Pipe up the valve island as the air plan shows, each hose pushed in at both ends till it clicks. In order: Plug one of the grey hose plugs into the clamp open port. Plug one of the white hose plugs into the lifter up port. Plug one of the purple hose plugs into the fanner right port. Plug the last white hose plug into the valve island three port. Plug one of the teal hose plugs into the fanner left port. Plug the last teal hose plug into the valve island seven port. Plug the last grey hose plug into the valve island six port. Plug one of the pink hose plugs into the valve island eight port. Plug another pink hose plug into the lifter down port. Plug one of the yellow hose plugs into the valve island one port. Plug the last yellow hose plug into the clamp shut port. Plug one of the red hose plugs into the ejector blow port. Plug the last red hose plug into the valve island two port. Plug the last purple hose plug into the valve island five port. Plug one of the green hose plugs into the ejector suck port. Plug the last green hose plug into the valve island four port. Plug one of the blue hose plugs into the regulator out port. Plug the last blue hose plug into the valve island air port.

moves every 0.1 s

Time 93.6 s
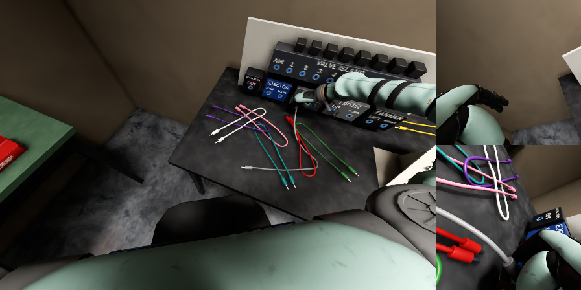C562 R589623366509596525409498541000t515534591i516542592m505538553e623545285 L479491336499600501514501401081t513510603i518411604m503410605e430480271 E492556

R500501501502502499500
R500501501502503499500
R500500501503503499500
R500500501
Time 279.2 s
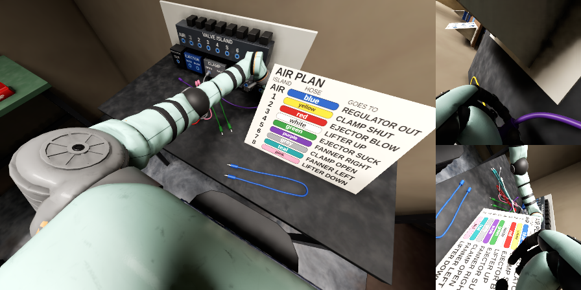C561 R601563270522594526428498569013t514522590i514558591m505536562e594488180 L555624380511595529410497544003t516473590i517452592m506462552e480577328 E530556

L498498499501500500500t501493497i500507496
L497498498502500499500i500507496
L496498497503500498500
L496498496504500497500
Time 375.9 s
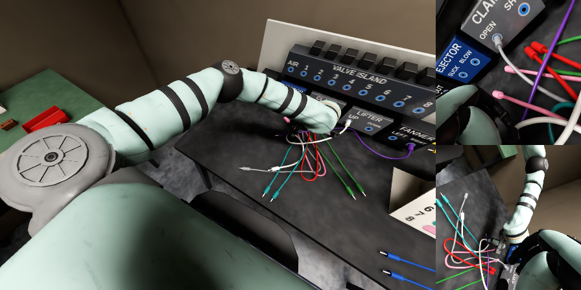C561 R601563270522594526428498569013t514522590i514558591m505536562e594488180 L570627335483598493480489403000t515470591i516457592m506462553e501555322 E530556

hold
L499500499
hold
hold
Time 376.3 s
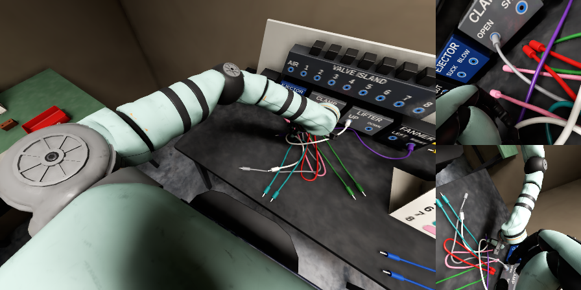C561 R601563270522594526428498569013t514522590i514558591m505536562e594488180 L570628335483598493480490402000t515470591i516457592m506462553e502556322 E530556

hold
Li502508495
Lt500496497i500501497m500500502
Lt500504499i499492499m500501506
Lt499508499i498487499
Lt499509500i498487500m500501507
Li499493500
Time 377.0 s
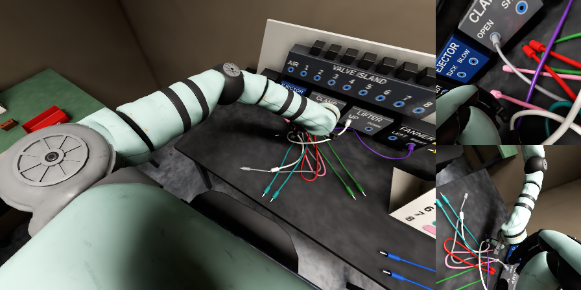C561 R601563270522594526428498569013t514522590i514558591m505536562e594488180 L570628335483598493480490402008t514476590i515446591m506464559e502556322 E530556

Lt500502500
hold
hold
hold
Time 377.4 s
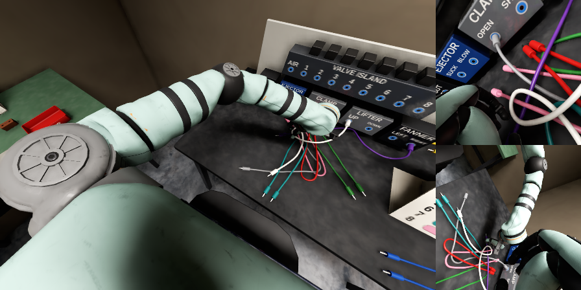C561 R601563270522594526428498569013t514522590i514558591m505536562e594488180 L570628335483598493480490402011t514478590i514443591m506464562e502556322 E530556

hold
hold
hold
hold
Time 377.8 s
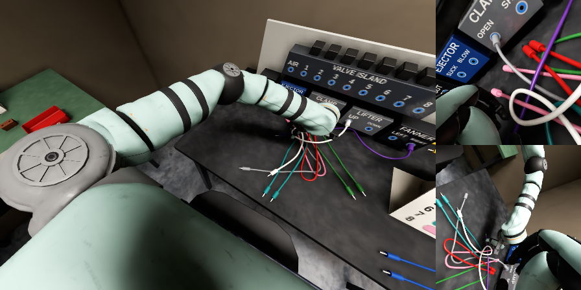C561 R601563270522594526428498569013t514522590i514558591m505536562e594488180 L570628335483598493480490402011t514478590i514443591m506464562e502556322 E530556

hold
L499489499501501499500t500502500i500498500
L498480499503503499500
L497476499503508500500
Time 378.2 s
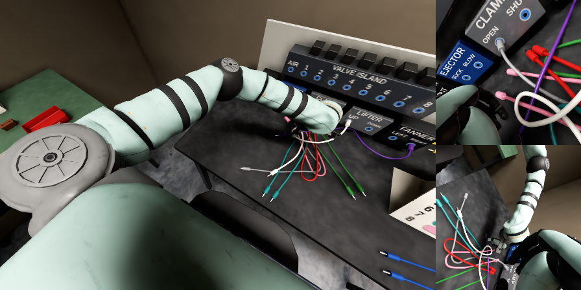C561 R601563270522594526428498569013t514522590i514558591m505536562e594488180 L570625335484599495479491403013t514479590i514442591m506464562e501553323 E530556

L496475500503513500500
L495478500503515500500
L493481500502516500500
L491483500502517501500
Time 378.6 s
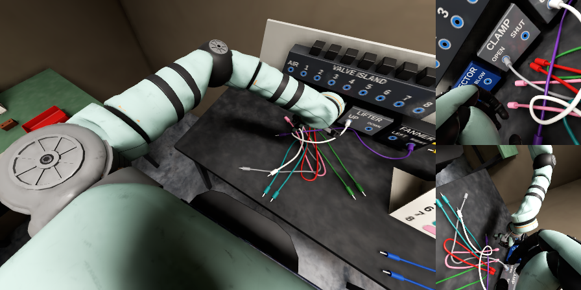C561 R601563270522594526428498569013t514522590i514558591m505536562e594488180 L568615335484599504457496410014t514479590i514442591m506464562e495547328 E530556

L489485499502517501500
L488486499502517501500
L487487499502517501500
L485488498502516501500
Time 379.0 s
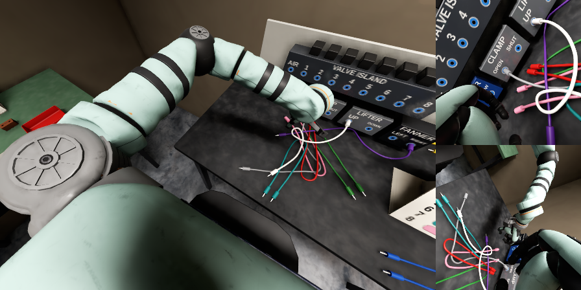C561 R601563270522594526428498569013t514522590i514558591m505536562e594488180 L564609335485598512434499425014t514479590i514442591m506464562e486543333 E530556

L483489497502516501500
L481491497502517501500
L480492497502517501500
L479493497502517500500
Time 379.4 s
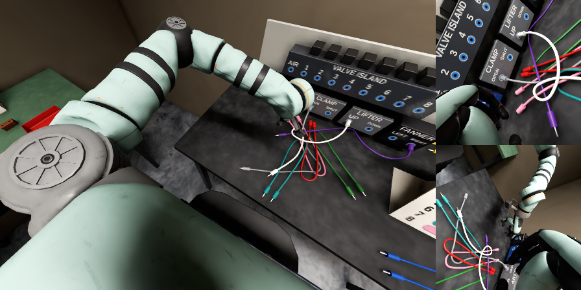C561 R601563270522594526428498569013t514522590i514558591m505536562e594488180 L557606334487597518419500442014t514479590i514442591m506464562e474541338 E530556

L478494497502516500500e472494507
L478496497501515501500
L480497497501513501500
L484497497501510501500
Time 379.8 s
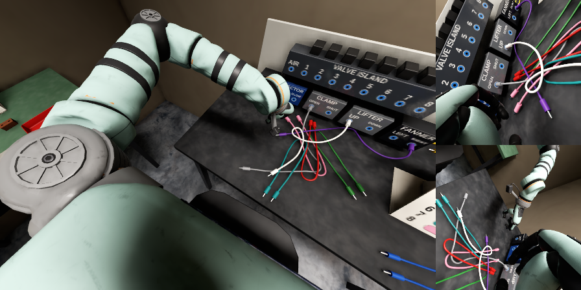C561 R601562270522594526428498569013t514522590i514558591m505536562e594488180 L547603333493597525406502465014t514479590i514442591m506464562e462539340 E530556

L488498498501507501500
L493499499
L497499499500501500500
hold
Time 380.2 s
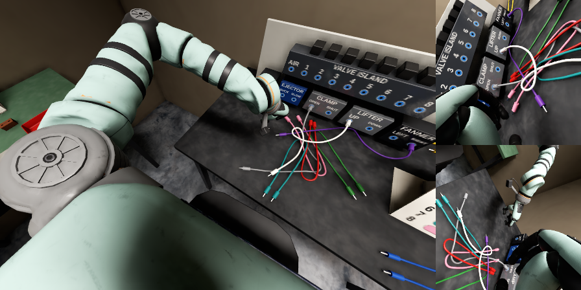C561 R601562270522594526428498569013t514522590i514558591m505536562e594488180 L544603332494596526404501472014t514479590i514442591m506464562e458538340 E530556

hold
B500497499
B501487497
B502473495
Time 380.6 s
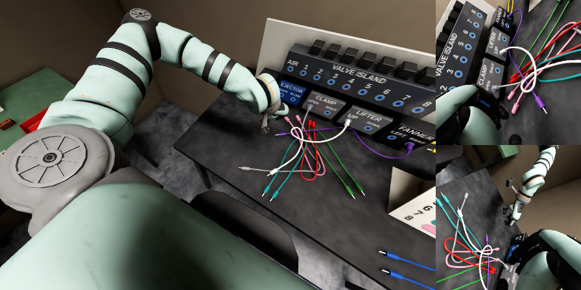C561 R601562269523594525428499569013t514522590i514558591m505536562e596488179 L545603332494596526404502472014t514479590i514442591m506464562e460538340 E530556

B502461493
L507498495500500501500 B502451491
L505498496 B503444489
B503441489
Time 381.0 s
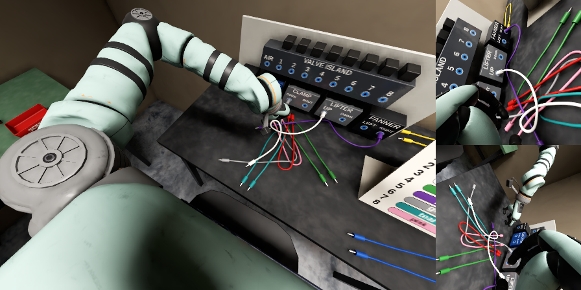C561 R602562269522594525428498569013t514522590i514558591m505536562e598489177 L545603332494596525404501472014t514479590i514442591m506464562e463538339 E530556

B503443489
B503449490
B502457492
B501467494
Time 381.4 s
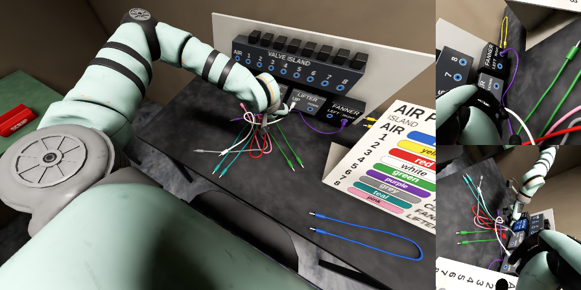C561 R600563270522594526428498569013t514522590i514558591m505536562e592488180 L543603333493596526404501472014t514479590i514442591m506464562e456538341 E530556

B501480496
hold
hold
hold
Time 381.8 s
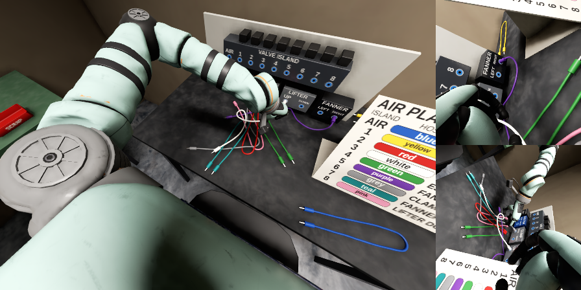C561 R600562270522594526428498569013t514522590i514558591m505536562e593488181 L543603333493596526404501472014t514479590i514442591m506464562e456538341 E530556

hold
hold
hold
hold
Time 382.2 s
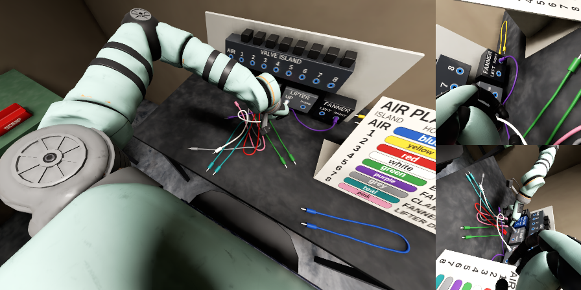C561 R601562269522594526428498569013t514522590i514558591m505536562e595488180 L544603332494596525404501472014t514479590i514442591m506464562e459538340 E530556

hold
hold
hold
L493497507500499500500
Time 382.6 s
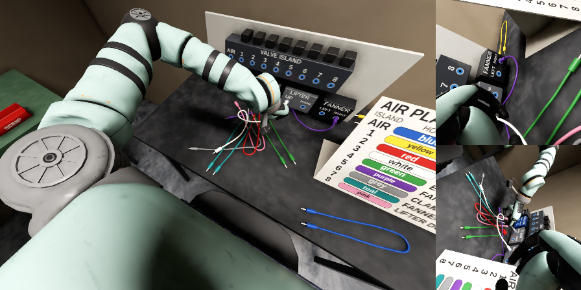C561 R601562270523594526428498569013t514522590i514558591m505536562e595488180 L544603332494596526404501472014t514479590i514442591m506464562e458538340 E530556

L486496516501497499500
L480497524501495498500
L475497531501494498500
L474497536501493498500
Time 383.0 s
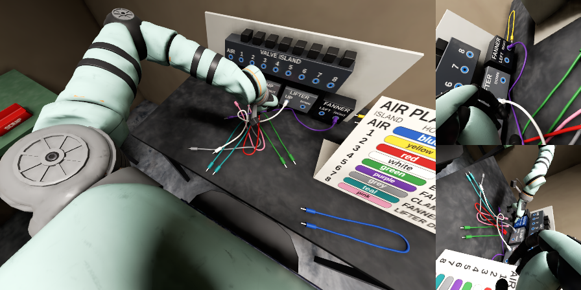C561 R601562270522594526428498569013t514522590i514558591m505536562e594488180 L536602343494596526406503465014t514479590i514442591m506464562e448538341 E530556

L475497537501493499500
L476498536501494499500
L477499536501494498500
L479504536500494499500
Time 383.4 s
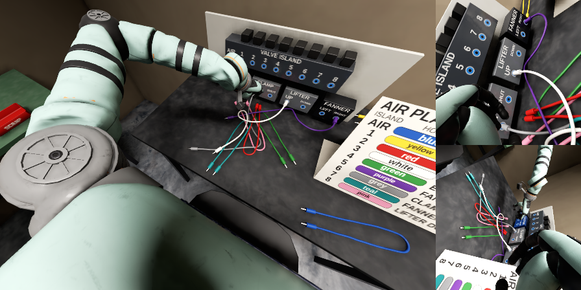C561 R601562270522594526428498569013t514522590i514558591m505536562e594488180 L525602360494596526410506456014t514479590i514442591m506464562e437538339 E530556

L481509535500495500500e492502498
L482516534501495500500e496505499
L484520532501496500500e499510501
L487521528500497500500
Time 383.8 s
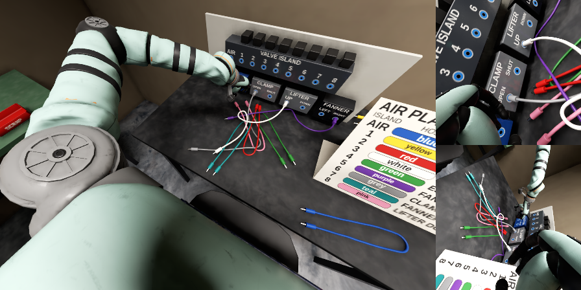C561 R601562270522594526428498569013t514522590i514558591m505536562e595488180 L518609375492596526414506450014t514480590i514441591m506464562e434540338 E530556

L490518524500497500500
L493513518501497500500
L494511512
L496505506
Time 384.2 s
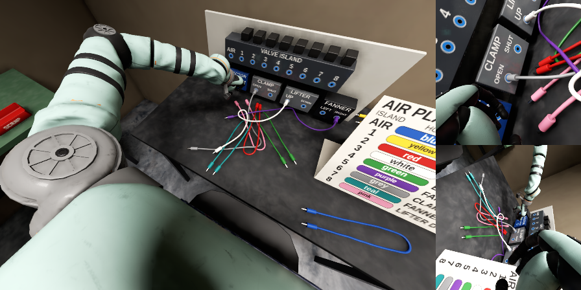C561 R601562269523594526428498569013t514522590i514558591m505536562e594488179 L514616384490596525416506447014t514480590i514441591m506464562e435544338 E530556

L499500501
hold
hold
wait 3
L500499498
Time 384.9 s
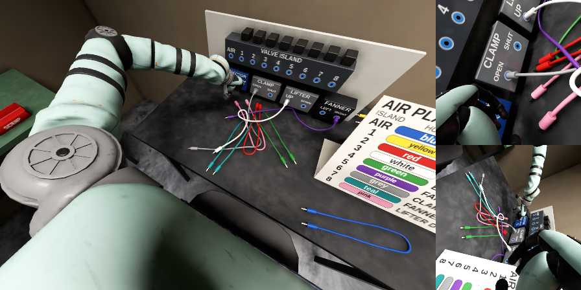C561 R601562269522594526428498569013t514522590i514558591m505536562e594488179 L514617384491596526416506447014t514480590i514441591m506464562e435544339 E530556

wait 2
L500498499
hold
Re507503499
Re515510494
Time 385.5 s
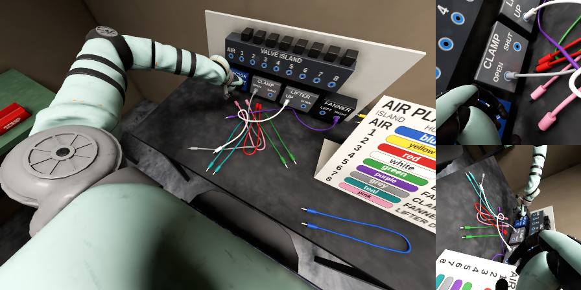C561 R601562269522594526428498569013t514522590i514558591m505536562e595489179 L514617384491596526416506447014t514480590i514441591m506464562e435544339 E530556

Re519517491
Re520521490
Re520523491
Re520524492
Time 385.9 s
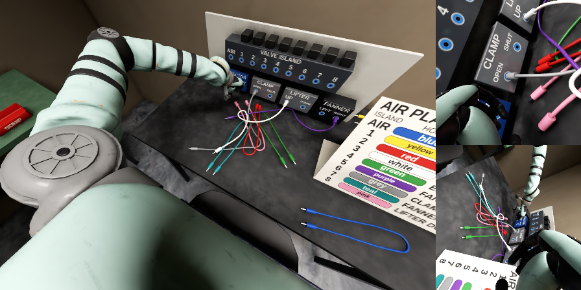C561 R601562270522594526428498569013t514522590i514558591m505536562e604498175 L514617384491596526416506447014t514480590i514441591m506464562e436545339 E530556

Re519526493
Re519527495
Re518526496
Re515522498
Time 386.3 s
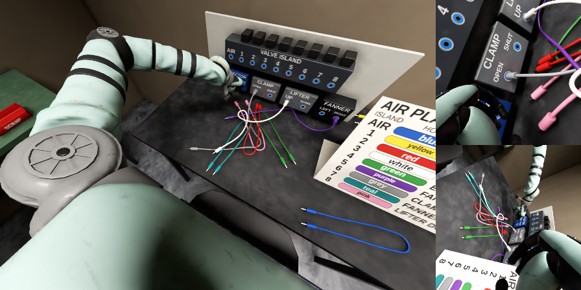C561 R601562270522594526428498569013t514522590i514558591m505536562e612509172 L514617384491596526416506447014t514480590i514441591m506464562e435544339 E530556

Re511518500
Re509515500
Re507512501
Re506509501
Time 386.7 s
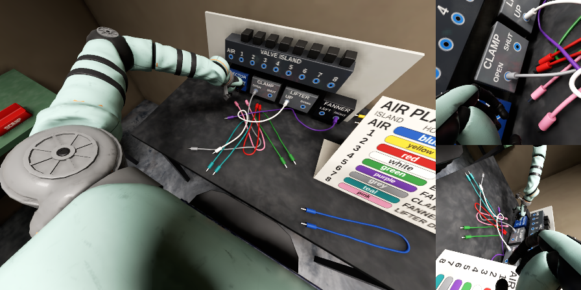C561 R601562270522594526428498569013t514522590i514558591m505536562e615516171 L514617384491596526416506447014t514480590i514441591m506464562e435544339 E530556

hold
Re504506501
hold
Re504506502
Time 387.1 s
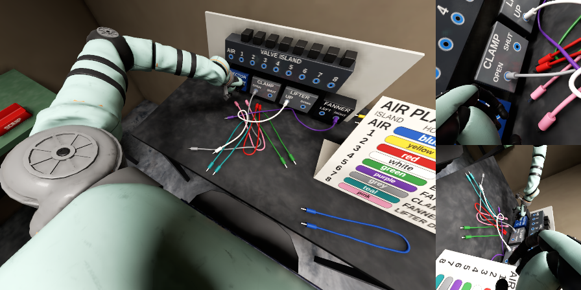C561 R601562269523594526428498569013t514522590i514558591m505536562e616518171 L514617384491596526416506447014t514480590i514441591m506464562e435545339 E530556

hold
hold
R494500502498500502500
R486500507496500505500
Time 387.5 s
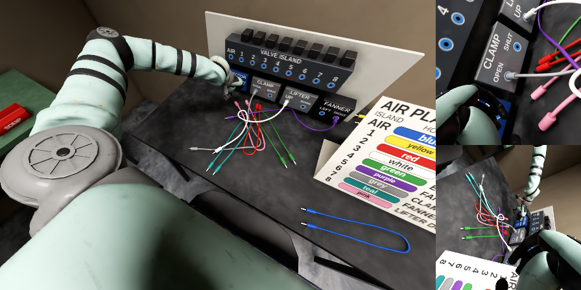C561 R601562270522594525428498569013t514522590i514558591m505536562e618519173 L514617384491596526416506447014t514480590i514441591m506464562e435544339 E530556

R477502514493500508500e514499529
R471504519490500511500e516496540
R467505521489500513500e513495544
R466507521490500513500
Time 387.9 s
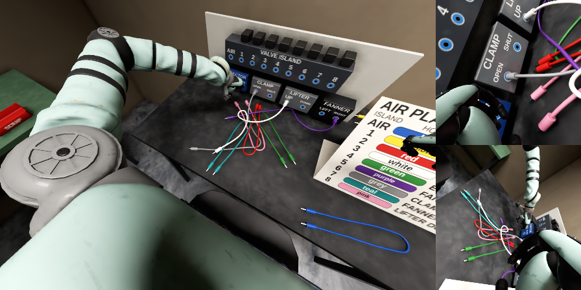C561 R588565277506599510429497570013t514522590i514558591m505536562e624518189 L514617384490596526416506447014t514480590i514441591m506464562e435544339 E530556

R466507521490500513500
R466508520490500513500
R466510520490500513500
R466512520490500513500e501505546
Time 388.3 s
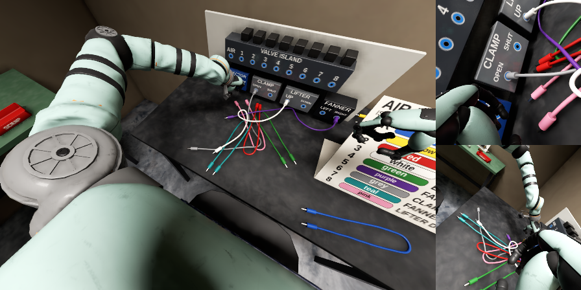C561 R572569286486599493429495571013t514522590i514558591m505536562e626518209 L514617384491596526416506447014t514480590i514441591m506464562e435544338 E530556

R465513520493501510500e498504543
R463514519497502505500
R460515517499503502500
R459515517501503501500
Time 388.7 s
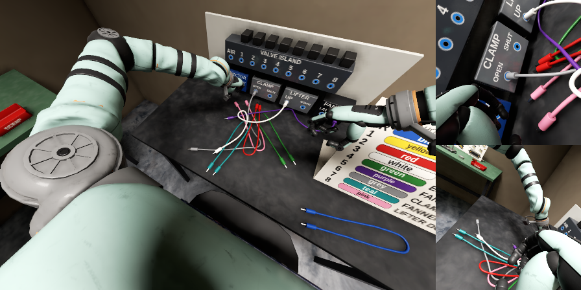C561 R555577295477596485431495573013t514521590i514558591m505536562e624519228 L514618384491596526416506447014t514480590i514441591m506464562e435545338 E530556

R458516516502503501500e481491541
R457516514501503501500e464465543
R458517513501503501500e448453544
R461519514502504500500e444464542
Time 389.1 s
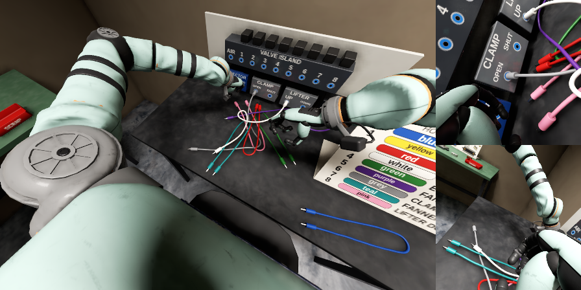C561 R536585301475596486434494575013t514521590i514558591m505537562e608506247 L514617384490596526416506447014t514480590i514441591m506464562e435544338 E530556

R463520514502504499500
R463521513502504500500
R464523512502504501500
R465525511501504500500
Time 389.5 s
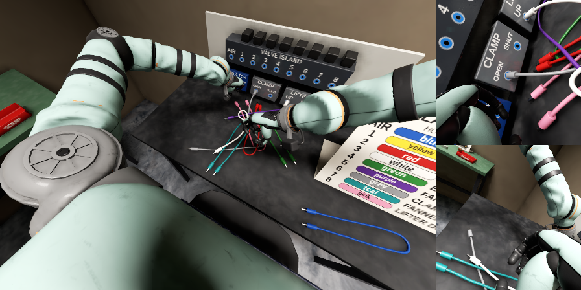C561 R522594307476596488438494578013t514521590i514558591m505537562e585501263 L514617384491596526416506447014t514480590i514441591m506464562e436544338 E530556

R466527512501504500500e461518528
R467529513502503501500e468526526
R469532512501502501500e473532524
R472534511e478537521
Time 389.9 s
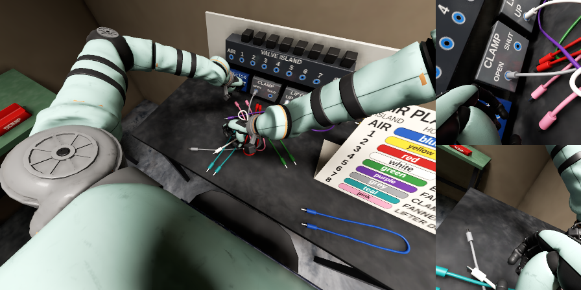C561 R505609314475596489442495581013t514521590i514558591m505537562e570511275 L514617384491596526416506447014t514480590i514441591m506464562e436545338 E530556

R477533509e485539517
R482530507502501501500e490536512
R487525505e493531509
R491519503e496525506
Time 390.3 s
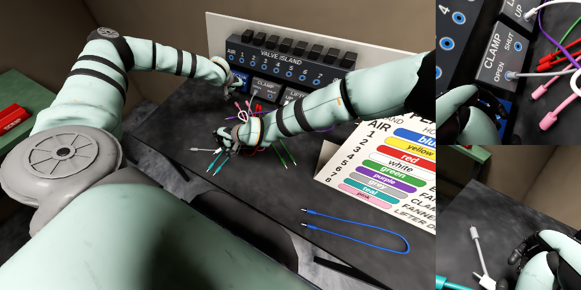C561 R497623318475596489443494582013t514521590i514558591m505537562e563526280 L514617384491596526416506447014t514480590i514441591m506464562e436544338 E530556

R495511501e499517503
Re501506501
hold
hold
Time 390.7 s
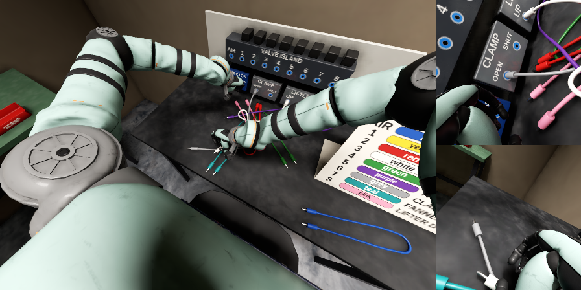C561 R495626318474596490443493582013t514521590i514558591m505537562e563529281 L514617384491596526416506447014t514480590i514441591m506464562e436544338 E530556

hold
hold
hold
R502499497
hold
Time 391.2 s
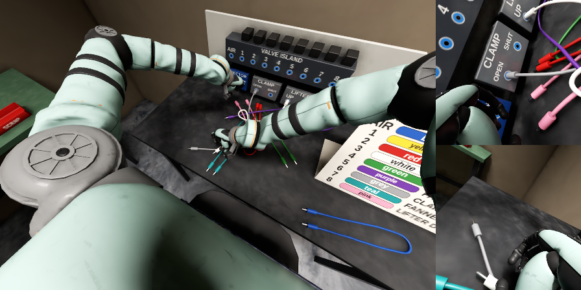C561 R496626318474596490443493582013t514521590i514558591m505536562e563529281 L514617384491596526416506447014t514480590i514441591m506464562e436544338 E530556

hold
hold
R500499499
R499501498500499499500
R499503497500498499500
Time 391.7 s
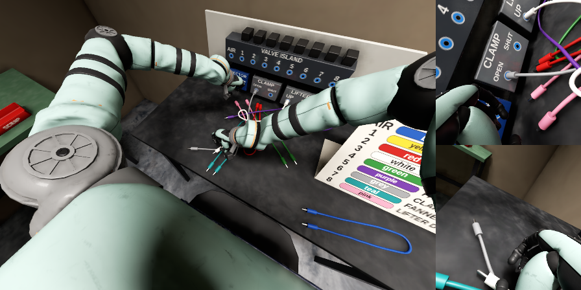C561 R496626317475596490442494581013t514521590i514558591m505536562e563529281 L514617384491596526416506447014t514480590i514441591m506464562e435544338 E530556

R499503497500498500500
R499503497
R500504497500499500500
R500504498
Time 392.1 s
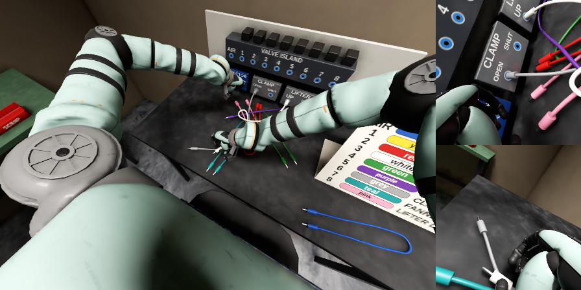C561 R495628317475596489440494580013t514521590i514558591m505536562e563531281 L514617384491596526416506447014t514480590i514441591m506464562e435544338 E530556

R500504499500499500500
R500504499
R500504498
R500504498
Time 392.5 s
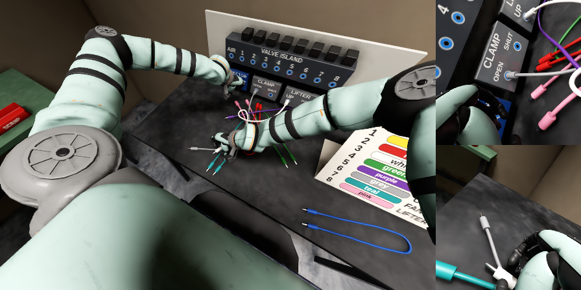C561 R495631317476596489440494580013t514521590i514558591m505537562e563534282 L514617384491596526416506447014t514480590i514441591m506464562e435544338 E530556

R501503499
R501501499
hold
R500499499
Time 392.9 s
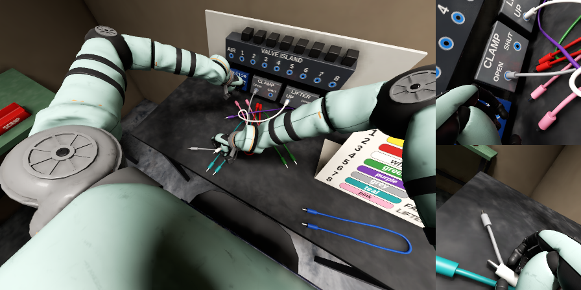C561 R495632317476596489440494580013t514521590i514558591m505536562e563535282 L514617384491596526416506447014t514480590i514441591m506464562e435544338 E530556

hold
hold
Rt501503500i501497500
Rt501505500i501495500
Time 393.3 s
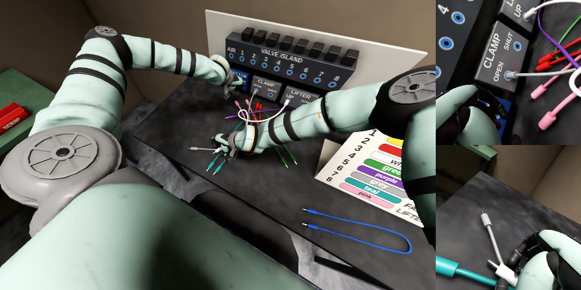C561 R495632317476596489440494580012t514522590i514557591m505536562e563535282 L514617384491596526416506447014t514480590i514441591m506464562e435544338 E530556

hold
Ri500495500
Ri500495500
Rt500501500i500495500
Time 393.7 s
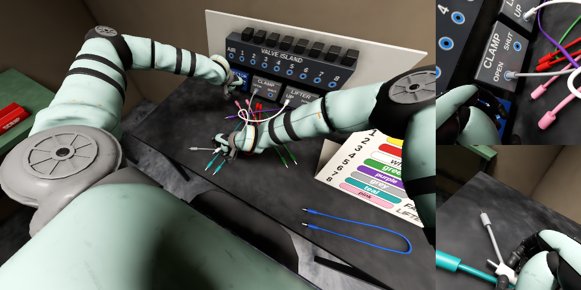C561 R495632317476596489440494580005t515526590i515551592m505536562e563535282 L514617384491596526416506447014t514480590i514441591m506464562e435544338 E530556

Rt500502500i501495500
Rt500503500i500501500
Rt500502499i501496498
Rt501509495i502490494m500500498
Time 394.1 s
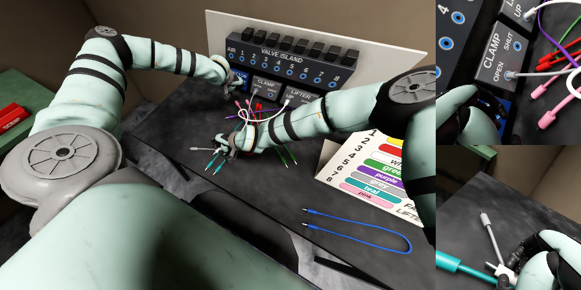C561 R495632317476596489440494580003t515528591i515550592m505537562e563535282 L514617384491596526416506447014t514480590i514441591m506464562e435544338 E530556

Rt502514492i503484491m500500497
Rt502517491i503483489
Rm500500497
Rt502517490
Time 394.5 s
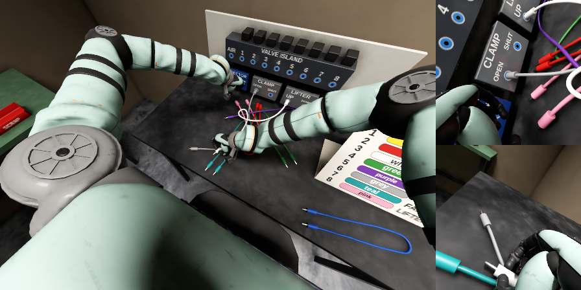C561 R495632317476596489440494580003t515527591i516548592m505537559e563535282 L514617384491596526416506447014t514480590i514441591m506464562e436544338 E530556

Rt502518490i504483489m500500497
hold
Rt501516491i503485490m500500497
Rt500512494i502488494
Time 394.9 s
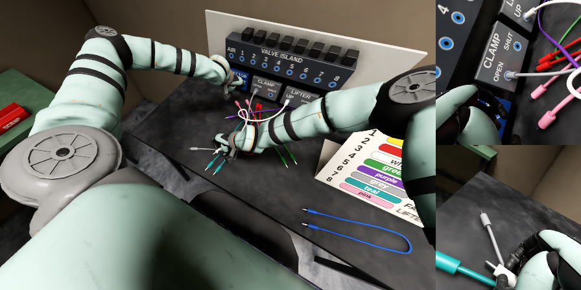C561 R495632317476596489440494580003t516527591i515548592m505537556e563535282 L514617384491596526416506447014t514480590i514441591m506464562e435544338 E530556

Rt500509495i502490495m500500498
Rm500500498
Rt500510495m500501498
hold
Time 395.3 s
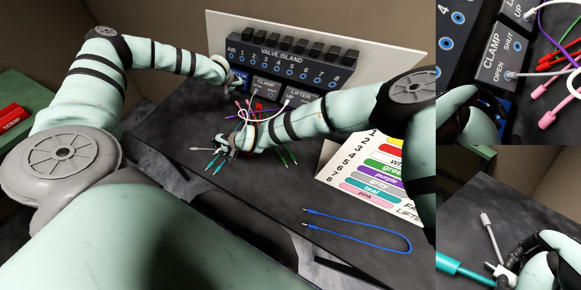C561 R495632317476596489440494580003t515527591i516548593m505537553e563535282 L514617384491596526416506447014t514480590i514441591m506464562e435544338 E530556

hold
hold
hold
R500497498
